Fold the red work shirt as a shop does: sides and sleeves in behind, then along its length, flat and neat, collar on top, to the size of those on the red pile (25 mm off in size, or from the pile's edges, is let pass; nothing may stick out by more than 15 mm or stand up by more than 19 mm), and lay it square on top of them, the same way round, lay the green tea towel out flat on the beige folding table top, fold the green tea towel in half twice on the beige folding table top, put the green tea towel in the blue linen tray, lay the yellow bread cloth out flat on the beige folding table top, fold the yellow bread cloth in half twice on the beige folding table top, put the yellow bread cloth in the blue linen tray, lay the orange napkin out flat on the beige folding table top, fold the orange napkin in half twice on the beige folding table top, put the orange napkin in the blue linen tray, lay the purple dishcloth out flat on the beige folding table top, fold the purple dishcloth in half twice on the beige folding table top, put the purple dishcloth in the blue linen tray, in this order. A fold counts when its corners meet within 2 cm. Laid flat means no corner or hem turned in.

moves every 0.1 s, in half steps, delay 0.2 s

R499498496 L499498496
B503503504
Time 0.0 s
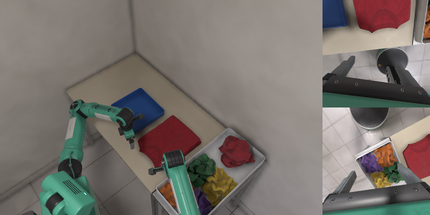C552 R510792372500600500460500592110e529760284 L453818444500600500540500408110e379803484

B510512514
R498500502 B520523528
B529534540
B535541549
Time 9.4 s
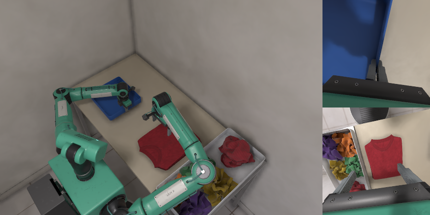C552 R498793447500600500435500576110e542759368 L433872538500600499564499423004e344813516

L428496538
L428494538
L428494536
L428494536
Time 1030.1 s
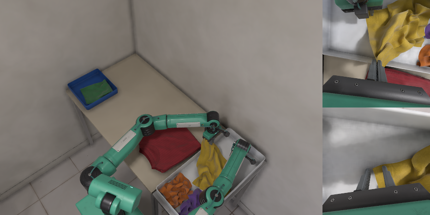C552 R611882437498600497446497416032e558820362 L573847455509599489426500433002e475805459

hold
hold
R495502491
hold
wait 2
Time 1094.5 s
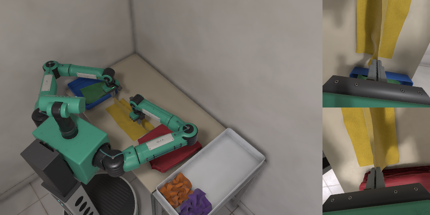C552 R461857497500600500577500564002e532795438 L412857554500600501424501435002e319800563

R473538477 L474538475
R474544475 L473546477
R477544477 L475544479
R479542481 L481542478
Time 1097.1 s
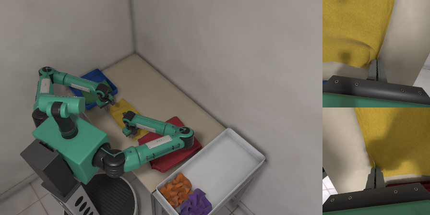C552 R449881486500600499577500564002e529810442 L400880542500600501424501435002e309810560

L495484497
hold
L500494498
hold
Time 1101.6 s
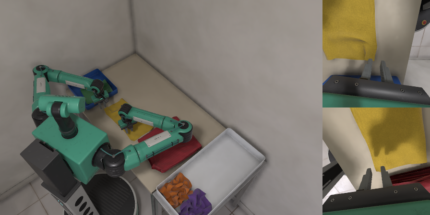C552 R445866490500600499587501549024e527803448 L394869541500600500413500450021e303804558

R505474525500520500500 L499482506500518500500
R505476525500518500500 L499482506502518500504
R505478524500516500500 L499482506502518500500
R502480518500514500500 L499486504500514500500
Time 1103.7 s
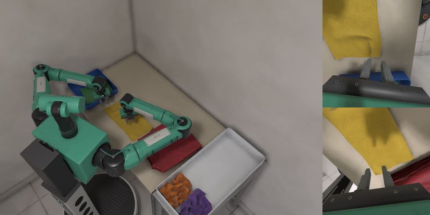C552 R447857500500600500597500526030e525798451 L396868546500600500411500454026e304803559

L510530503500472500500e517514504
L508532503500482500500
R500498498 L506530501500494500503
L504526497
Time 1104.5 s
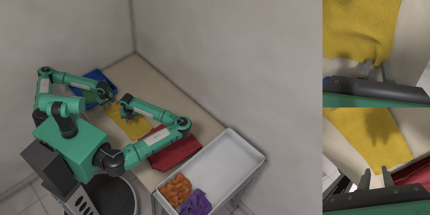C552 R447857500500600500597500526030e525798451 L399881548500600500424500435023e308810559

hold
L500498498
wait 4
L500500498
L500502498
L500502498
L500502498
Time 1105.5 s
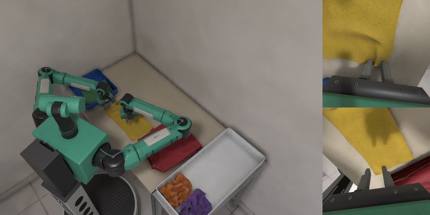C552 R447857500500600500597500526030e525798451 L399881548500600501424501435024e308810559

L500502498
hold
L502502498
hold
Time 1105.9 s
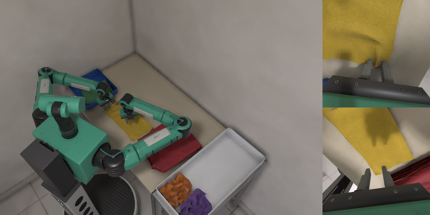C552 R447857500500600500597500526030e525798451 L399882548500600501424501435024e308811559

L500502498
hold
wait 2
L500502498498500500500
L500502498498502500503
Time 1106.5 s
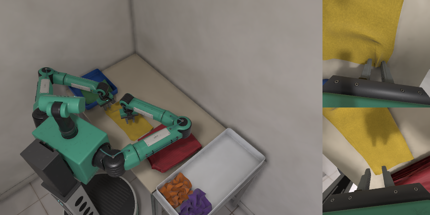C552 R447857500500600500597500526030e525798451 L399883548500600501424501435024e308811559

hold
L502500500500500500503
hold
L502502502500500500503
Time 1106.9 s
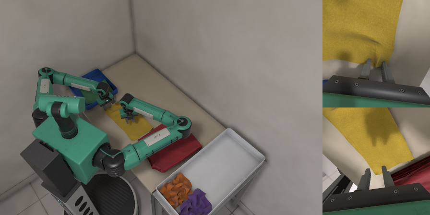C552 R447857500500600500597500526030e525798451 L399883548500600500423500436029e308811559

L502502502
L502500500500500500503
L502500500
L504502501500500500503
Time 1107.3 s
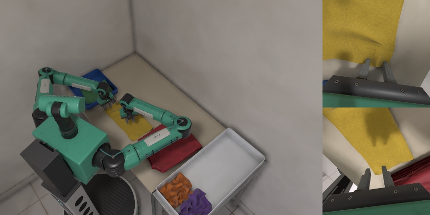C552 R447857500500600500597500526030e525798451 L400883548500600500423500436035e309811559

hold
L502500500500500500503
L502500500
L502502502500498500503
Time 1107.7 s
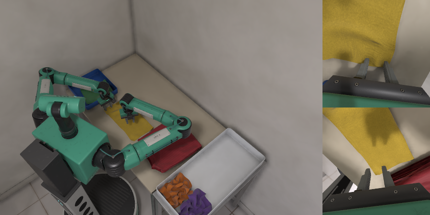C552 R447857500500600500597500526030e525798451 L400883549500600500423500436041e309811560

L502502502
L502500500
hold
hold
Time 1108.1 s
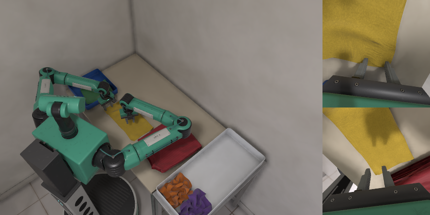C552 R447857500500600500597500526030e525798451 L401883549500600499424500435044e310811560

L500496498
L500492498
L500482498
L500474498500502500497
L500468498502508500500
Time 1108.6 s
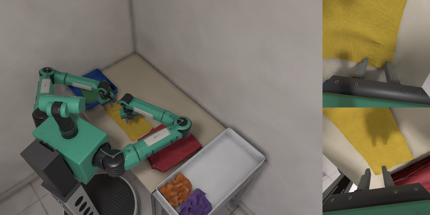C552 R447857500500600500597500526030e525798451 L401882549500600499424500435044e310811560

L498466498502514502500
L498466498500522502500
L498468498500530500500
L498470498500532500500
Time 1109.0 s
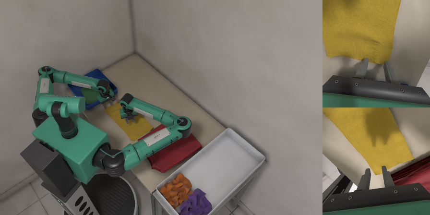C552 R447857500500600500597500526030e525798451 L401876549500600500420500440041e309808560

L495472497500532500496
L497472496500532500500
L498472498500532500500
L498476498500528500500
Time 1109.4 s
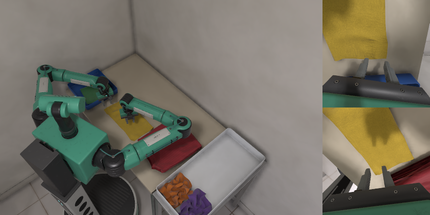C552 R447857500500600500597500526030e525798451 L400870549500600500409500458037e308806560

L498482498502524500500
L498486498502516500500
L500490498500510500503
hold
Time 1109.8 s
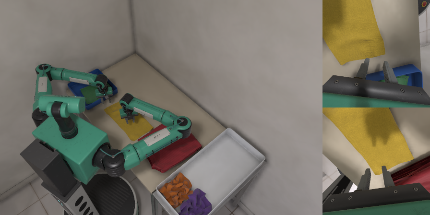C552 R447857500500600500597500526030e525798451 L400865549500600501402500480037e307803560

L500498498500502502496
hold
hold
hold
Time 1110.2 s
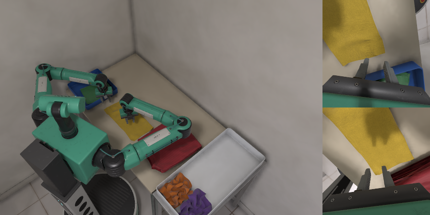C552 R447857500500600500597500526030e525798451 L400865549500600500401500483036e308803560

hold
R499500504500504500500 L500498498500502500500
R500500514500508500500 L499500496500506500503
R500500526500516500500 L497500496500512500500
R499500538500522500500 L497502496500516500495
R497500551500528500500 L497502496500522500500
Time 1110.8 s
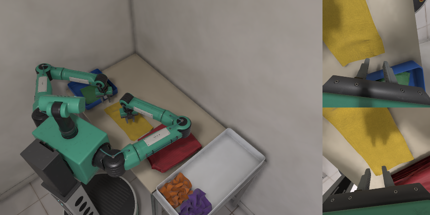C552 R447857502500600500597500523030e525798451 L399865549499600500401499485039e308803560

R498500557500532500500e476496534 L497502494500526500500
R498500561500534500500 L495500495500526498500e498494498
R500500561502534500500 L495500495500526498500
R498500563502534500500 L495502495502526500500
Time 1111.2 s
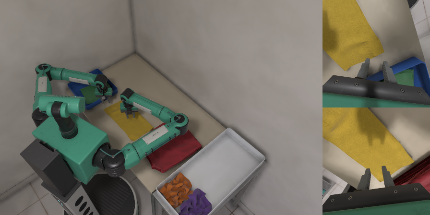C552 R446857512499600499600501504030e521798457 L399866549499600500400499500034e307803560

R498502563502534500500 L497504494500526500503
R500500563502534500500 L497502496500526500500
R500500561502534500500 L497502494500526500496
R496502557500534500500 L497502494500526500500
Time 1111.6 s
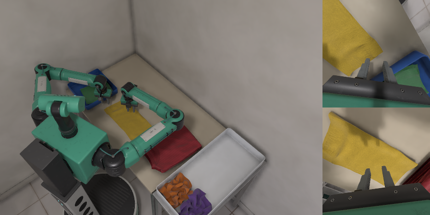C552 R446858527500600499597500476030e514798465 L398866548500600500402500521037e306803559

R490504558500534500500 L497502494500528500500
R484510557498532500500 L497504496504526497500
R478512558496528501500 L499506496505526495500
R471518554494524503500 L499508496505528493500
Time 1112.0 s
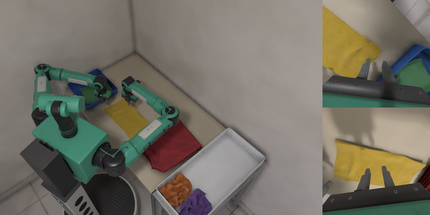C552 R445859540499600499588500453030e506799473 L397867548500600500408500540032e305803559

R465520553492522503500 L501508494507528491500
R463522552492522503500 L501508496507526489500
R460524550492522503500 L501508496507526491500
R460528548491522505500 L501510496507528491500
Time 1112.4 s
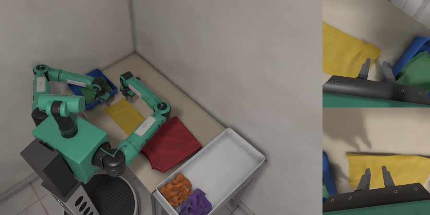C552 R439862551497600494580499440030e497802480 L397869547505600504417502555032e303804558

R464530545493522505500 L502514498507526491500
R465534541494518503500 L502518498507522491500
R466538533494514501500 L504522497505518493500
R471542522498508500500 L504528499e500510500
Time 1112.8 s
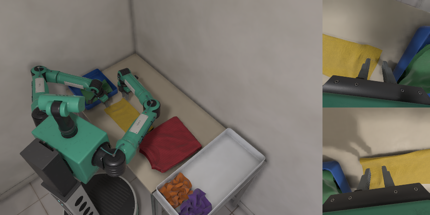C552 R431868562493599488569496428030e481806488 L397872547513599507429505571032e299806557

R479542511 L504530501
R488530502 L504522499
R494516499 L504512497
R497508496
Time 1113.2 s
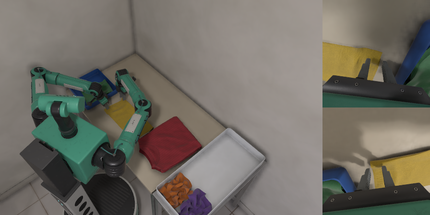C552 R425878568491599486564494423030e469812492 L398879548517598507435505576032e299808556

hold
hold
hold
hold
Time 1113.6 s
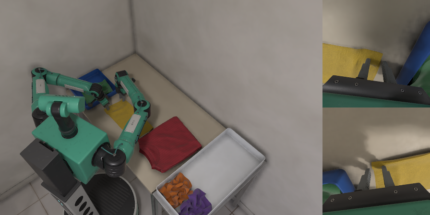C552 R424880568491599486564495423030e469813492 L398880548517598507435505576032e299809556

hold
L501498496
R501496496
L502498498500502500500
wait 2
R500502498 L500500498
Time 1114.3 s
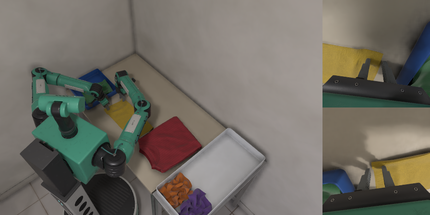C552 R424880568491599486564495423030e469813492 L398880548517598507436505577032e299809556

R502506498 L500504498
R502508498 L500506498
R502506498 L500506498
L500502498
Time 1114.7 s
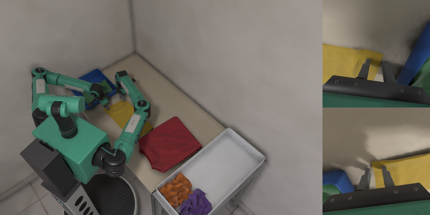C552 R424881568491599486564495423030e469814492 L398880548517598507436505577032e299809556

R501500496
hold
hold
hold
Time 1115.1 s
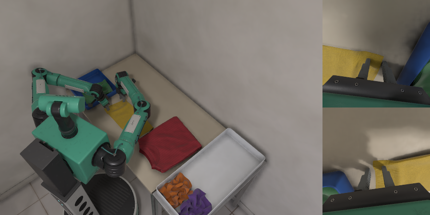C552 R424882568491599486564495423030e469814492 L398881548517598507436505577032e299809556

R500500498 L500500498
R500502498 L502502498
R499504496 L502504498
R499504496 L502504498
R499506494 L502504498
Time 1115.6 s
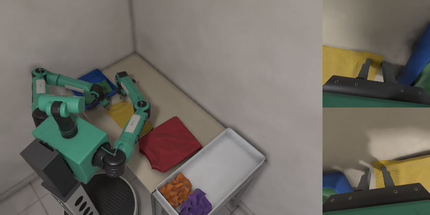C552 R424883568491599486564495423030e468814492 L398882548517598507436505577032e299810556

L502504498
R499504496
hold
hold
hold
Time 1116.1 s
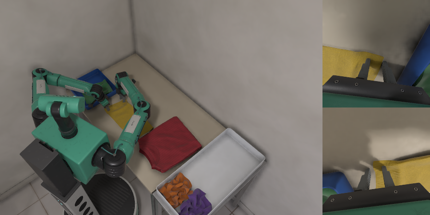C552 R424883568491599487564495423030e468814492 L399882548517598508436505577032e299810556

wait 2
L500500500
L500498500502500500500
L498494500502498500505
L498494498
L498496500500500500500
hold
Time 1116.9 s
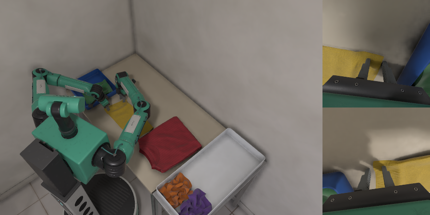C552 R424883568491599486564495423030e468814492 L398882548516598508435504576037e299810556

L500498500
hold
hold
L500498498500500500503
hold
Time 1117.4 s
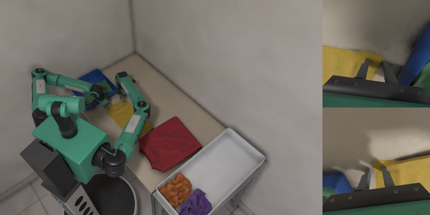C552 R424883568491599486564495423030e468814492 L398882549516598508436504576037e299810556

L502498498500500500494
hold
hold
L500500498
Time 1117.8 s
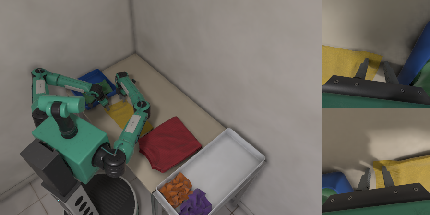C552 R424883568491599486564495423030e468814492 L398882549517598508436505576038e299810556

L500502498
L500502498
L502504498
L502504498
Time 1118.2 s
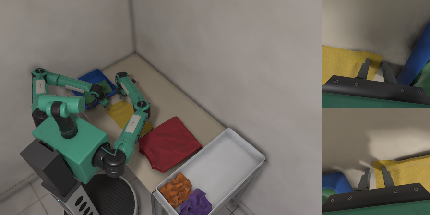C552 R424883568491599486564495423030e468814492 L398882549517598508436505576034e299810556

L502504498
hold
hold
hold
hold
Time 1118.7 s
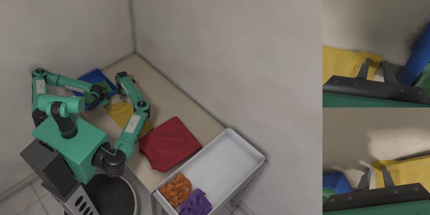C552 R424883568491599487564495423030e468814492 L398883549516598508436504576034e299810556

hold
hold
L502504498500500500500
R499504494498498502500 L502504498502500502500
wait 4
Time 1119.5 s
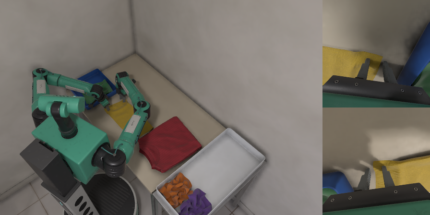C552 R424883568491599486564495424030e468814492 L398883549515598509436503576034e300810557

R501504494500500500497 L500502498500500502496
R501504494498500500507 L502502498
R503504494498500500497 L503504495500500500492
R503504494 L503504495
R503504492500500500496 L503504494500500500497
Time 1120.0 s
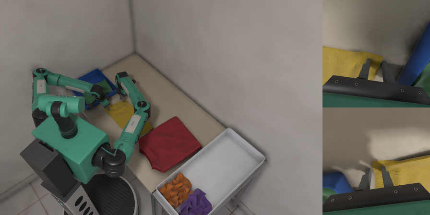C552 R424883568491599486564495424026e468814492 L398883548515598509436503576026e300810557

R505504491498500500500
R505504493498500498497 L503504494500500500496
R503504494498500498500 L503504494
R503504494498500498495 L503504494500500500495
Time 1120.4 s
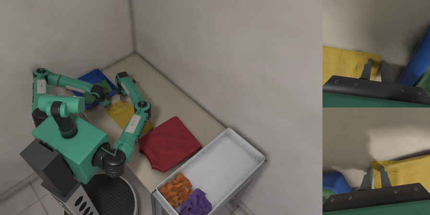C552 R425883567491598485564494424020e469814491 L399883548515598509436503576023e301810557

R505504491 L503504494
R505504493498500498496 L503504494500502500497
R505504493496500499500 L503504494498502498500
R505504493496500499497 L503504495498500498497
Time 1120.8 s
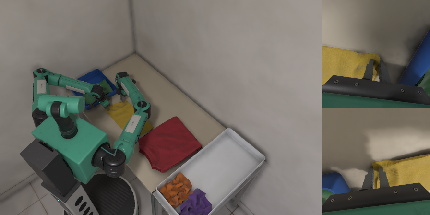C552 R425882566492598484564493424011e469814491 L400883547516598508436504576011e301811557

R503504494498500498500 L503504495498500498500
R505506493498500498497 L503504494498500498497
R505504493 L503504494496500499500
L503504495495500497500
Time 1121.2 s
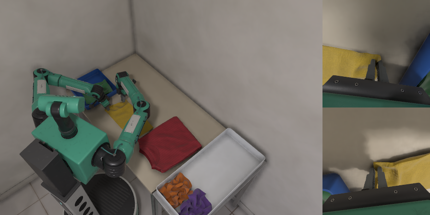C552 R426882566493598482564490424008e468814492 L400883547517598507436506577007e301811557

R503506494 L502504498495500495500
R501506496 L502504498495500497500
hold
R500506498
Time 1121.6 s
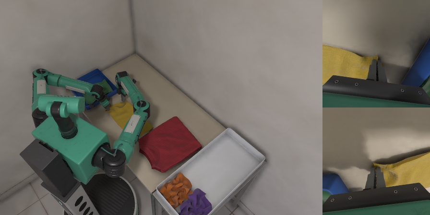C552 R427881565494598481564489424002e468814492 L401882546520598504436510576002e300811556

L500504498
hold
R499506496
hold
R500506498502500502500
R498504498505500503500 L498502500504500501500
R496502501507498505500 L496498503507500505500
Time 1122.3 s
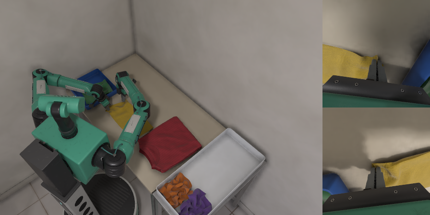C552 R427881565494598481564489424002e468813492 L401883546520598503436511576002e299811556

R495500505511498507500 L494496503509498509500
R495498505511500509500 L494492503509498509500
R496496503509500507500 L496492503509500507500
R498496498507500505500
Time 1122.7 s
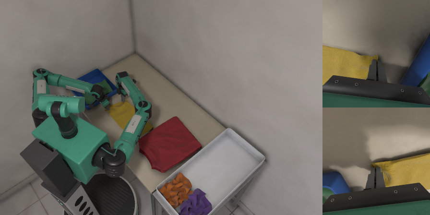C552 R426881566491599487565496424002e472814491 L400882547516598508435504576002e301811557

L500496498
R500498498
hold
hold
